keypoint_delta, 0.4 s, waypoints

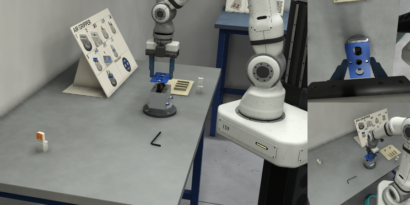R 48 539 1601, 0 100 0, 98 0 -22, 58. Base. Camera 681, 1 37 93, 100 -4 0

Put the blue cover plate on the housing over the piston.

R500504500512500497488500503 B500500500
